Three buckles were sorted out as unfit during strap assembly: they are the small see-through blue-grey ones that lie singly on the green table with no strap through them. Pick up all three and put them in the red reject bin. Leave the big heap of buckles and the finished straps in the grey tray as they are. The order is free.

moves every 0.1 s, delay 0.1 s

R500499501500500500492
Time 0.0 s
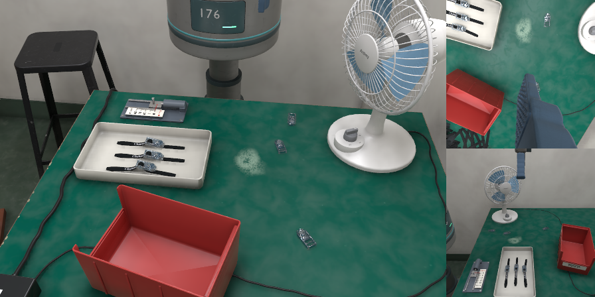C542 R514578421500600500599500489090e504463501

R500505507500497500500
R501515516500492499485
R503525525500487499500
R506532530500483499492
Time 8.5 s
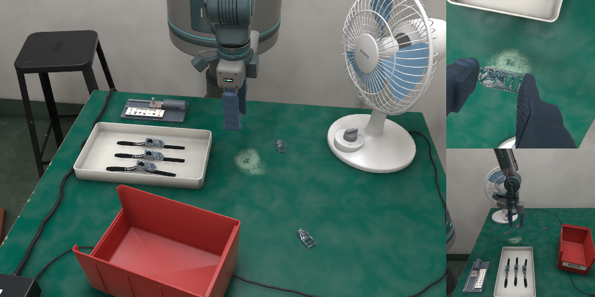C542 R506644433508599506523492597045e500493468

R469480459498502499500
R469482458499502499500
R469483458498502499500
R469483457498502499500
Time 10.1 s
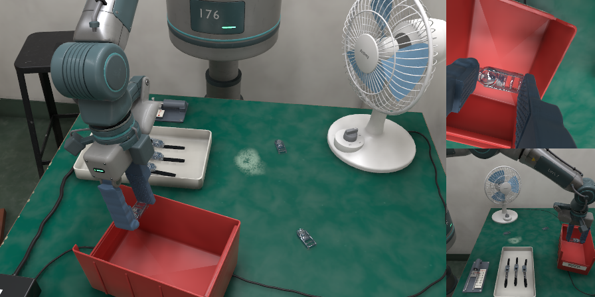C542 R466644367516599497533497594045e476539453

R503553500497502499500
R503544501
R502532502
R502519503499501500500
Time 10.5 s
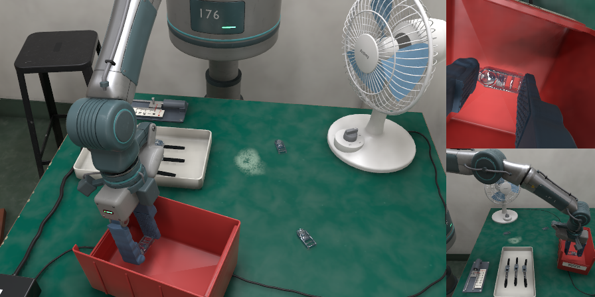C542 R467666366517598495536499593045e475558453

R501510503
R501503502
R501500502500500500515
R501499503500500500513
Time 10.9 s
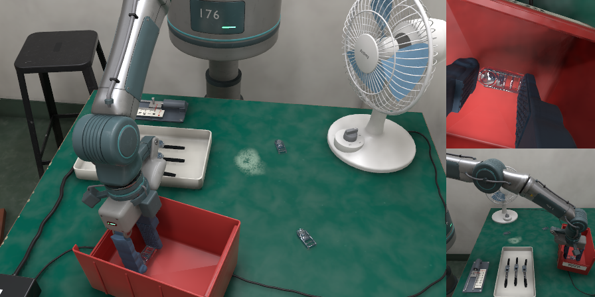C542 R467672366517598494537499593045e475565453

hold
R501498503
hold
hold
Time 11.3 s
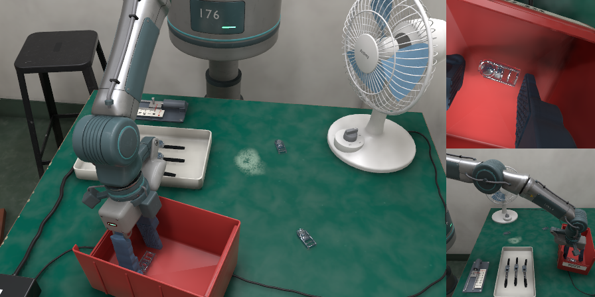C542 R467672366517598494537499593058e475565453

hold
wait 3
R502497503
hold
R502497503
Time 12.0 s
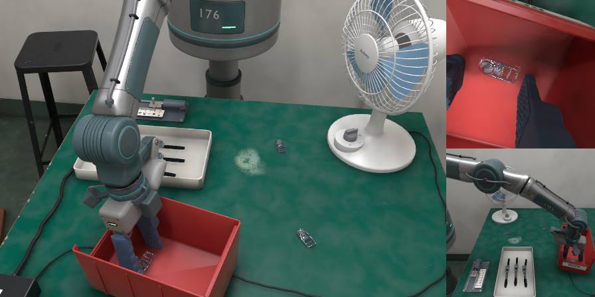C542 R467672366517598494537499593058e475565453

hold
hold
R501481502500499500500
R500464503
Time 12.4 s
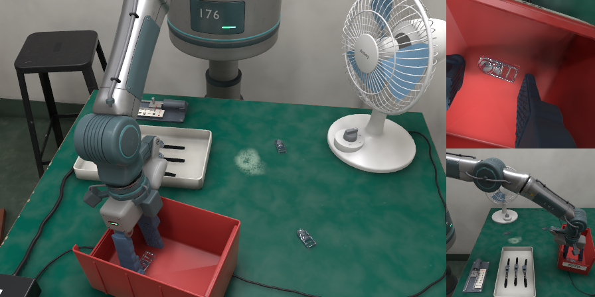C542 R467671367517598494536499593058e475564453

R499448503500497501500
R498445507502494501500
R498442511502493502500
R500446519502493502500
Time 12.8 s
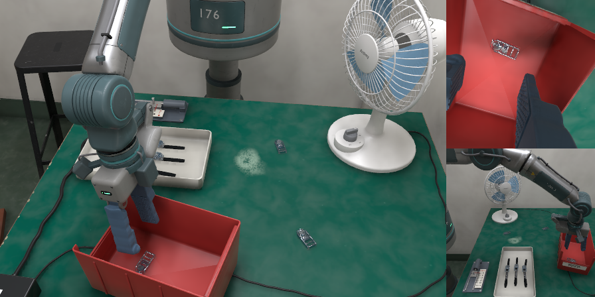C542 R467651368516599496531499595058e475545453

R507459530502493502500
R515475539503492502500
R523492545503492502500
R529502546503493502500
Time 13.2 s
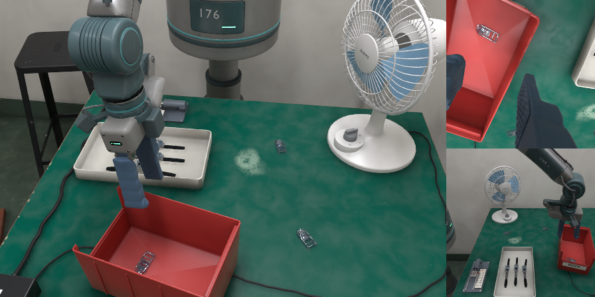C542 R470637380514599499521498598058e477520457

R534510547503493502500
R536513546503493502500
R536515546502493502500
R535516546502493501500
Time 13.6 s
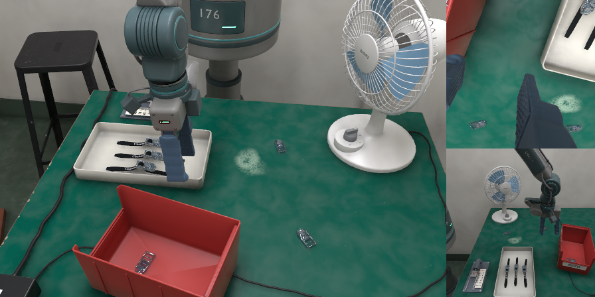C542 R484642399510599503512495599058e485508460

R535517544502493501500
R536517542502493502500
R536518540502493502500
R536518540502493502500
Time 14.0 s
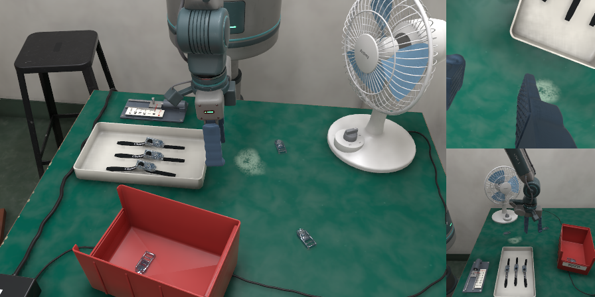C542 R498649417507600506502494600058e494503462

R536517540502493502500
R537516540502493502500
R538516540501493502500
R538517540501493502500
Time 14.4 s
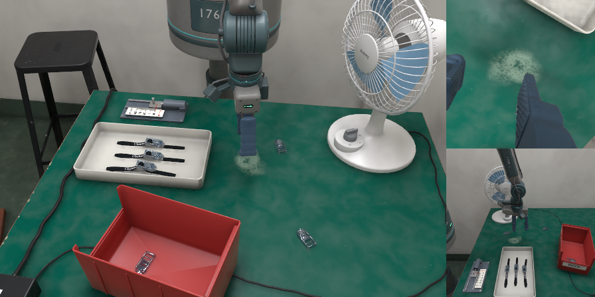C542 R513657433503600509492491599058e506503462

R537515539501493502500
R535513535501493501500
R529509529501494501500
R521506522501496501500
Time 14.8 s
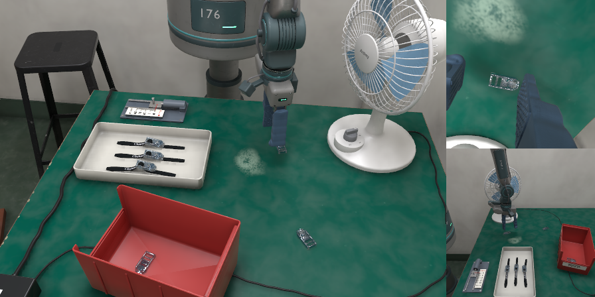C542 R529663448499600510482490598058e521506463

R511503512501498500500
hold
hold
R499498501
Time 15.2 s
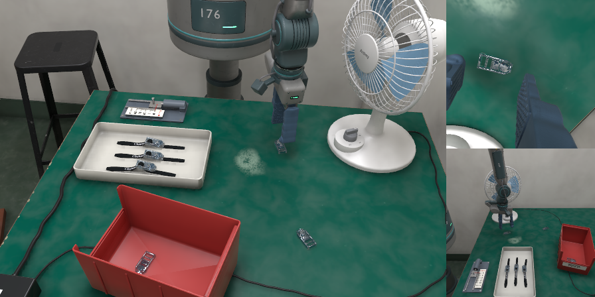C542 R533665452498599511480489597058e528508464

R499500501
R499508500
R498517498
R498523498
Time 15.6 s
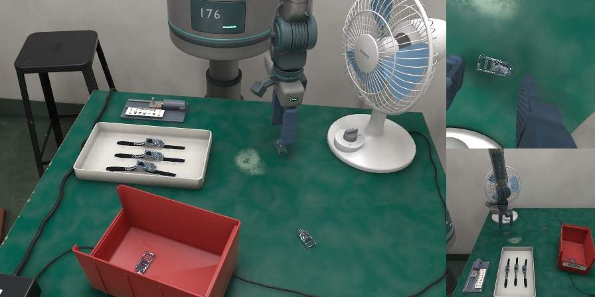C542 R533667452498599511480489597058e528509464

R498523500
R499517501
R500510501
R500504500
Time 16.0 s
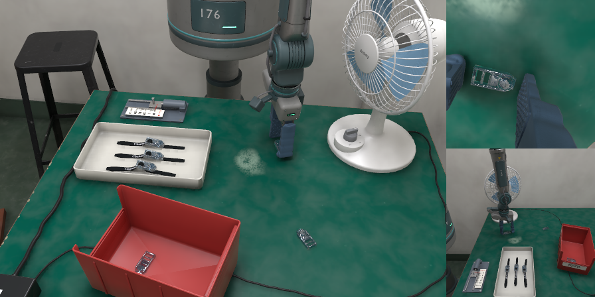C542 R532676452498599511480489597058e528518460

R499502501
hold
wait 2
R499499500500500500478
hold
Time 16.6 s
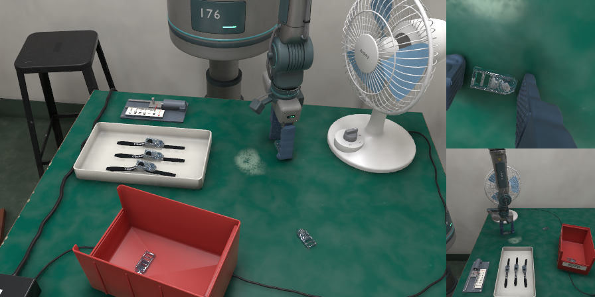C542 R532677452498599511480489597058e528519460

hold
hold
hold
hold
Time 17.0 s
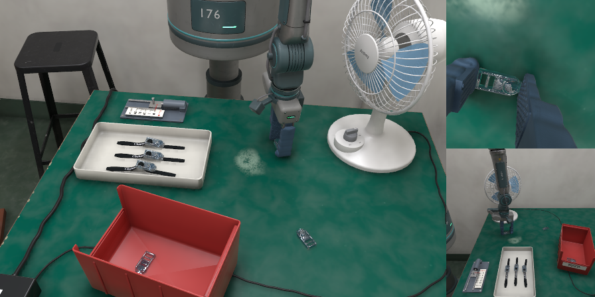C542 R532677451498599511479489597045e528519460

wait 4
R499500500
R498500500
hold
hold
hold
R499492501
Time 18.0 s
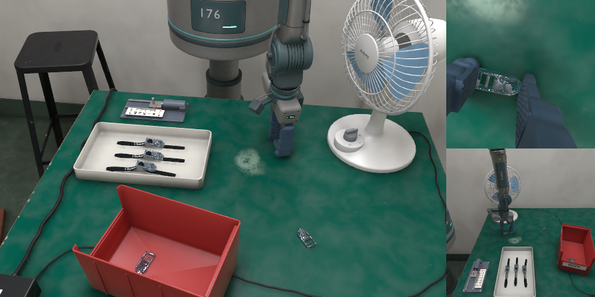C542 R532677451498599511479489597045e528519460

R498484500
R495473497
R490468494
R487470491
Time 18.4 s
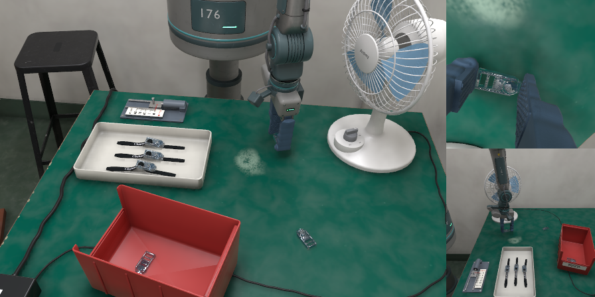C542 R531670450498599511480489597046e527514461

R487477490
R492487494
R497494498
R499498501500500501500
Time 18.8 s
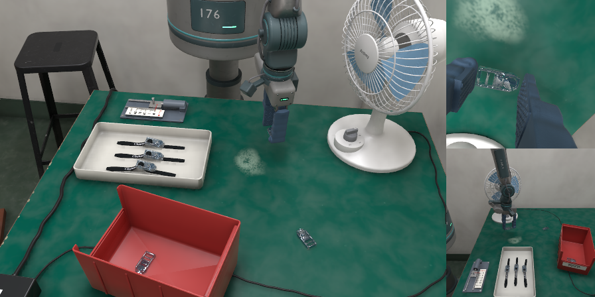C542 R527662447498599511480489597046e522506463

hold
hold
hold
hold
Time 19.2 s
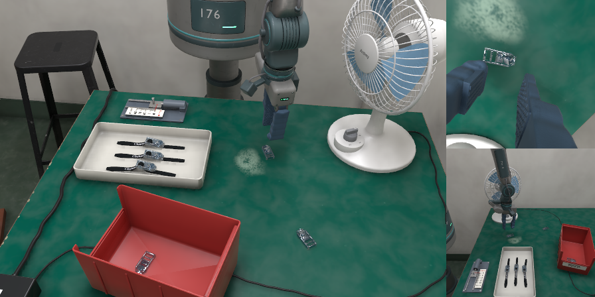C542 R527662447498599511480489597036e522506463

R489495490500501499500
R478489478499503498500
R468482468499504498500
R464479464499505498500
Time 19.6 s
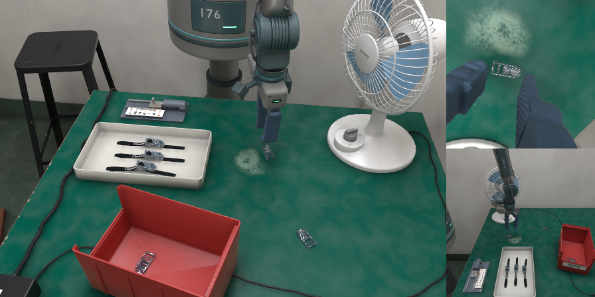C542 R521659441500599511482489598036e517505463

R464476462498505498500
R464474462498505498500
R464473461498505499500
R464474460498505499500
